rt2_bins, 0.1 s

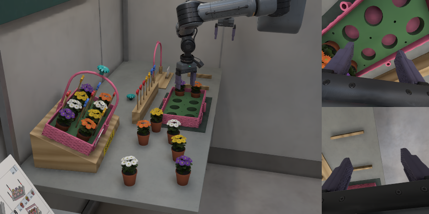R 240 -460 282, 0 0 -100, -100 -1 0, 93. L 397 70 158, 0 0 -100, 71 71 0, 80. Base. Camera 190 1732 834, 18 -88 -43, -98 -21 3

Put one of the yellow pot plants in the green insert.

0 128 128 128 128 128 128 2 134 146 127 128 128 128 23 128 128 128
